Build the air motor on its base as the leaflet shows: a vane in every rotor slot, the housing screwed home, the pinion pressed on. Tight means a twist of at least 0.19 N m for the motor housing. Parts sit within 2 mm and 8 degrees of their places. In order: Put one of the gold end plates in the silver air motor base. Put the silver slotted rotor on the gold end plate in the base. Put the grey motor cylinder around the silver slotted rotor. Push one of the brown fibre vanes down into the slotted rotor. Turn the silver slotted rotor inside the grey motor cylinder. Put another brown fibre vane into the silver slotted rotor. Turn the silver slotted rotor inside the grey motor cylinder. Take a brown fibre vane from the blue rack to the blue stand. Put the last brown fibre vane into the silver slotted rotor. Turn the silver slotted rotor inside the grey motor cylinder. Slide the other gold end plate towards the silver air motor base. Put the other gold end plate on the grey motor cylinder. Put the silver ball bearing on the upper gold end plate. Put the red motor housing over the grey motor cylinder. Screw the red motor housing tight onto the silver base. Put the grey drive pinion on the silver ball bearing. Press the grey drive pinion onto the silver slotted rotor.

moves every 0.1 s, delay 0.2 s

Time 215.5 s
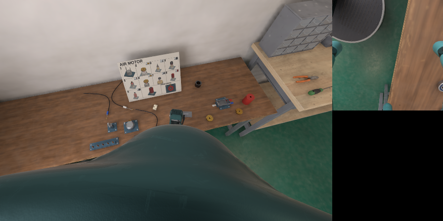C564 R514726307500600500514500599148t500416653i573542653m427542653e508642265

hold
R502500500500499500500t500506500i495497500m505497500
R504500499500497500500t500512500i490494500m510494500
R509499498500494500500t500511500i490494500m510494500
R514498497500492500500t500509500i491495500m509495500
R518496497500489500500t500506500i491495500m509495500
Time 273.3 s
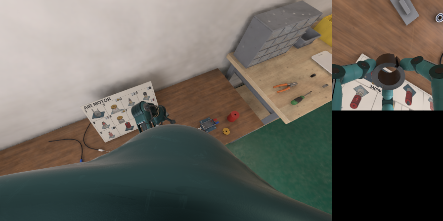C564 R490690322500600500415501447044t500471652i527515652m474515652e501644254

R467503477499481501500i475483487m525484487
R467502478500482501500i475483487m525484487
R467501477500482501500i475483487m525484487
R466501477500482500500i475483487m525484487
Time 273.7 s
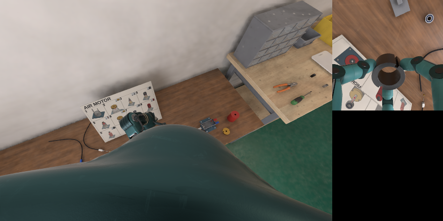C564 R477692313500600500432500426044t500471652i527515652m474515652e503644248

R467501476499482500500i475483487m525484487
R467501474499482501500i475483487m525484487
R467501473499481501500i475483487m525484487
R467501473500481501500i475483487m525484487
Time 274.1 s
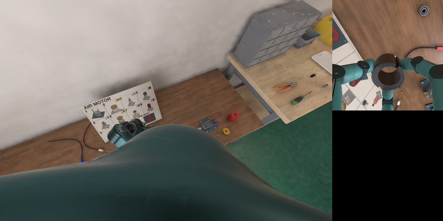C564 R463692303501600500454500411043t500471652i527515652m474515652e505644246

R467501473500482501500i475483487m525484487
R467500473499482501500i475483487m525484487
R466500473499482500500i475483487m525484487
R467501473500482500500i475483487m525484487
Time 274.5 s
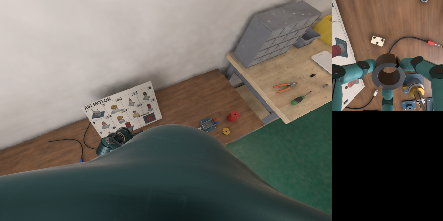C564 R449693292500600500478500402043t500471652i527515652m474515652e505644246

R467501472500482501500i475483487m525484487
R468501470499481501500i475483487m525484487
R469501468499481500500i475483487m525484487
R472502465499482500500i476483487m525484487
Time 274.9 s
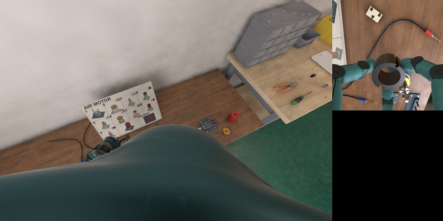C564 R436694280500600500505500400043t500471652i527515652m474515652e501644247

R475502464500483501500i476483487m525484487
R479501466500485501500i476483487m525484487
R483501471499487501500i476483487m525484487
R486501477499490500500i476483487m525484487
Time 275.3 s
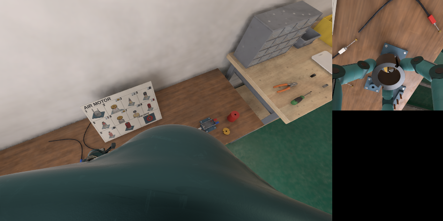C564 R425695266500600500530500405043t500471652i527515652m474515652e496644246

R490501483499493500500i476483487m525484487
R494500489500495500500i476483487m525484487
R497499494i476483487m525484487
Ri476483487m525484487
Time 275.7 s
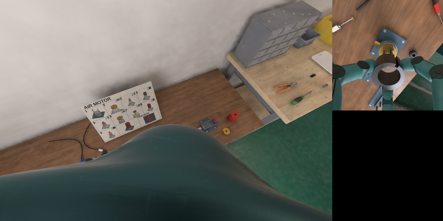C564 R419695257500600500542500409043t500471652i527515652m474515652e492643245

R500499500499500501500t500521492i476483487m525484487
Ri476483487m525484487
Ri476483487m525484487
R500500500i476483487m525484487
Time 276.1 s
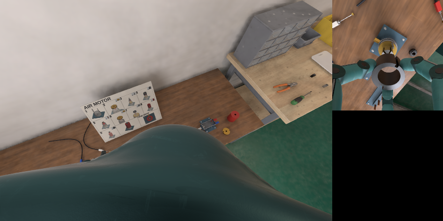C564 R419695256500600499543500410043t500471652i527515652m474515652e492643245

R500501500i476483487m525484487
R500504500i476482487m525484487
R500507500i476482487m525484487
R500510501i476482487m525484487
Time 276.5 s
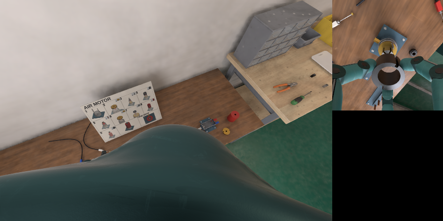C564 R419696256500600499543499410043t500471652i527515652m474515652e492643245

R501511501i476482487m525484487
R501511501i476482487m525484487
R501510500i476482487m525484487
R500508500i476482487m525484487
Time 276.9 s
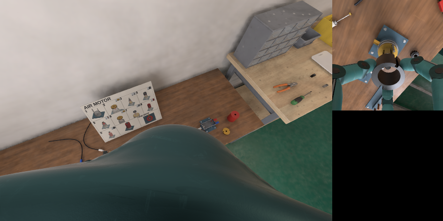C564 R419700257500600499543499410043t500471652i527515652m474515652e492643245

R500505500i476482487m525484487
R500503500i476482487m525484487
Ri476482487m525484487
Ri476482487m525484487
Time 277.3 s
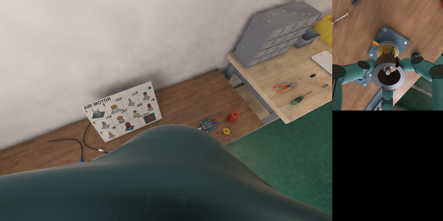C564 R419704257500600499543499410043t500471652i527515652m474515652e493643245

Ri476482487m525484487
Ri476482487m525484487
Ri476482487m525484487
R500500501i476482487m525484487
R500501501i476482487m525484487
R500501500501500500500i476482487m525484487
R500501500i476482487m525484487
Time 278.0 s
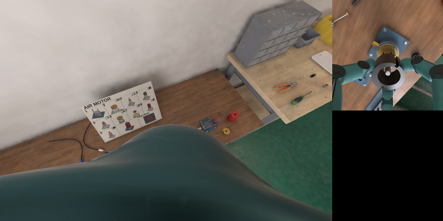C564 R419704257500600499543499410043t500471652i527515652m474515652e493643245

Ri476482487m525484487
R500501500i476482487m525484487
R500501500i476482487m525484487
R500501500i476482487m525484487
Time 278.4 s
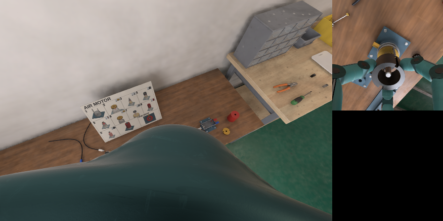C564 R419705257500600500543500410043t500471652i527515652m474515652e492643245

R500501500i476482487m525484487
Ri476482487m525484487
Ri476482487m525484487
Ri476482487m525484487
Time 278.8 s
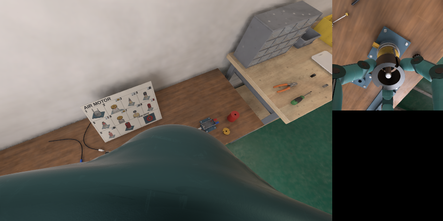C564 R419706257500600500543500410043t500471652i527515652m474515652e492643245

Ri476482487m525484487
Ri476482487m525484487
R501500500i476482487m525484487
Ri476482487m525484487
R501501500i476482487m525484487
R500501499i476482487m525484487
R500501499i476482487m525484487
R500501500i476482487m525484487
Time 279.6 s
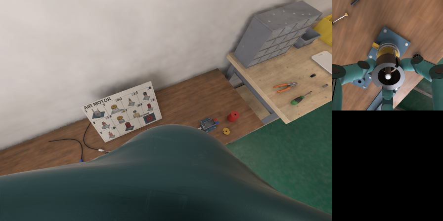C564 R419706257500600500543500410043t500471652i527515652m474515652e492643245

Ri476482487m525484487
R500501500500501500500i476481487m525484487
Ri476481487m525484487
R500501500i476481487m525484487
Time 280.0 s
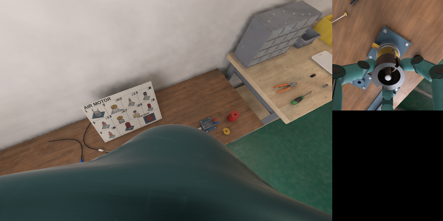C564 R419707257500600500543500410043t500471652i527515652m474515652e492643245

Ri476481487m524484487
Ri476481487m524484487
Ri476481487m525484487
Ri476481487m525484487
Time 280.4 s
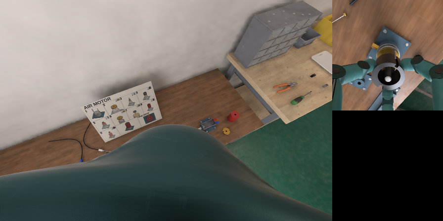C564 R419708257500600500543500410043t500471652i527515652m474515652e492643245

Ri476481487m524484487
R501500500i476481487m524484487
Ri476481487m524484487
R500502500i476481487m524484487
R500503500i476481487m524484487
R500504500i476481487m524484487
R500504500i476481487m524484487
R500505500i476481487m524484487
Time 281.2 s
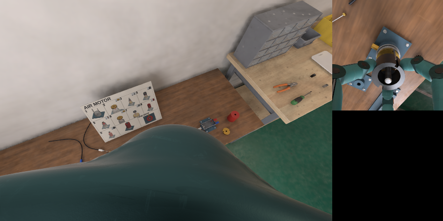C564 R419709257500600500543500410043t500471652i527515652m474515652e492643245

R501505500i476481487m524484487
R501505500i476481487m524484487
R501505501i476481487m524484487
R500505501i476481487m524484487
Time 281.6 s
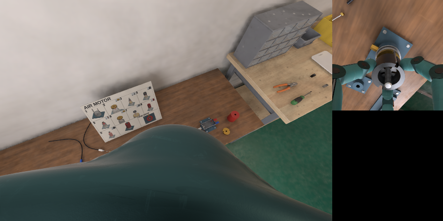C564 R419711257500600500543500410043t500471652i527515652m474515652e492643245

R500505500i476481487m524484487
R500505500i476481486m524484487
R500504500i476481486m524484487
R500503500t500521491i476481487m524484487
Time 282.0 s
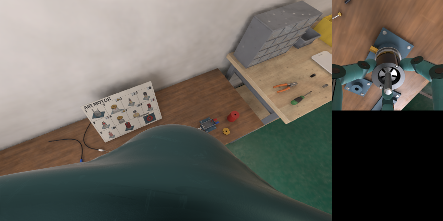C564 R419714257500600500543500410043t500471652i527515652m474515652e491643245

Ri476481487m524484487
R500500500i476481486m524484487
Ri476481486m524484487
Ri476481486m524484487
Ri476481486m524484487
Ri476481486m524484487
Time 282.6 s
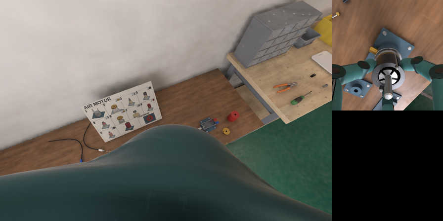C564 R419715257500600500543500410043t500471652i527515651m474515652e491643245

R500500500i476481486m524484487
Ri476481486m524484487
R500501500i476481486m524484487
Ri476481486m524484487
Ri476481486m524484487
Ri476481486m524484487
Ri476481486m524484487
Rt500512496i486489494m514490494
Rt500501500i499499500m502499500
Rt500499500i501500500m499500500
R500502500t500499500i501501500m499501500
R500501500t500498500i501501500m499501500
R500498500t500498500i502501500m498501500
R500494500t500491500i507504500m493504500
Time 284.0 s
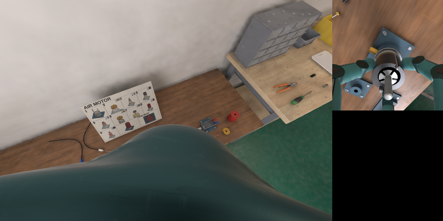C564 R419715257500600500543500410048t500469653i529517652m472516652e491643245

R500490500t500489500i509505500m491505500
R500486500i506504500
R500482500
R500480500
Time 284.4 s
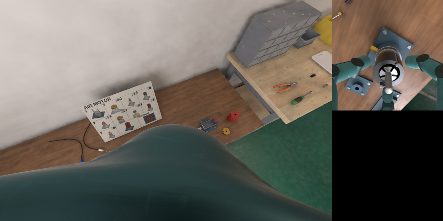C564 R419712257500600500543500410065t500459653i536521652m465520652e491643245

R500479500499499500500
R500480500
R500483500
R500488500
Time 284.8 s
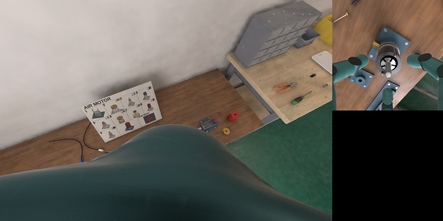C564 R419704257500600500543500410070t500457653i537521652m463522652e492643245

R500493500
R500496501
hold
hold
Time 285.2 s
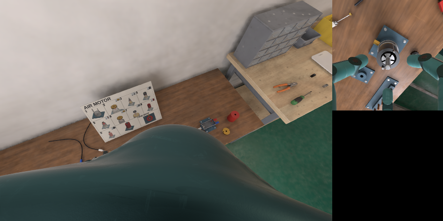C564 R419700257500600499543500410070t500457653i537521652m463522652e493643245

hold
R499500497500498499500
R497499494500496500500
R495499490500492500500
R493499486500489500500
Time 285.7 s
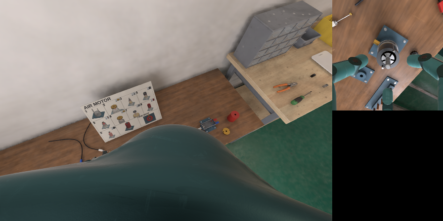C564 R418699256500600499545499411070t500457653i537521652m463522652e492643245

R490499482500485500500
R488499479500483500500
R489500478500481500500
R490500477500481500500
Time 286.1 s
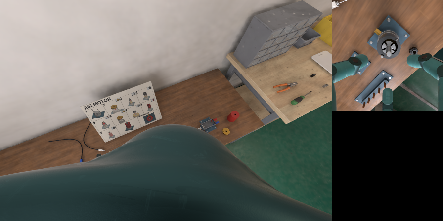C564 R415699250500600500560500420070t500457653i537521652m463522652e491643244

R490499478500481500500
R489499478499482501500
R488499479499482501500
R489499478500481500500
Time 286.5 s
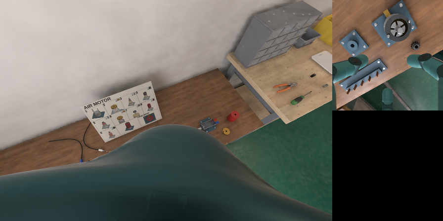C564 R411699241501600500579500439070t500457653i537521652m463522652e489643243

R489499478500481500500
R489498478499482500500
R489498478499482500500
R489498479500482500500
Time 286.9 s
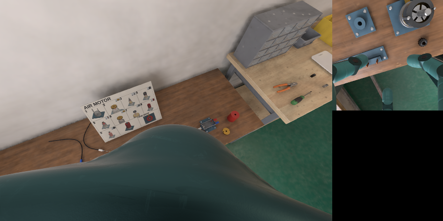C564 R406698232500600500592500462070t500457653i537521652m463522652e487642241

R490498482500484501500
R493499486500487500500
R495499490499492500500
R497499494499495500500
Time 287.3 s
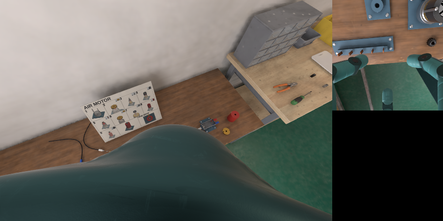C564 R402698224500600501599500485070t500457653i537521652m463522652e483641239

R499500498
hold
hold
R500502500
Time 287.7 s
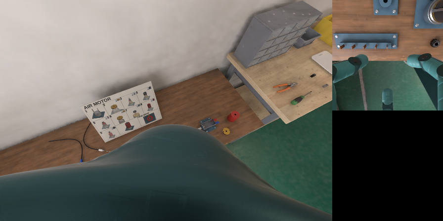C564 R401698222501600500600499491070t500457653i537521652m463522652e481640239

R500508500e500508500
R500517500e500517500
R500524500e500523500
R500528500e500523500
R500527500e500522500
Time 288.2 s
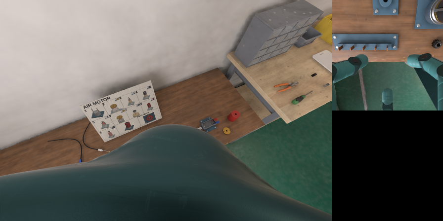C564 R401698222501600500600499491070t500457653i537521652m463522652e481640239

R500523500e501522500
R500520500e501522500
R500519500e501522500
R500514500e500521500
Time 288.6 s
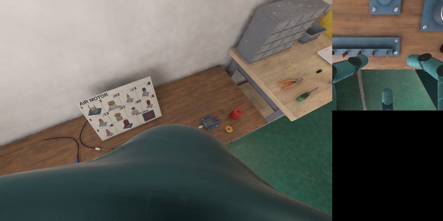C564 R401700222501600500600499491070t500457653i537521652m463522652e481640239

R500506500
hold
hold
hold
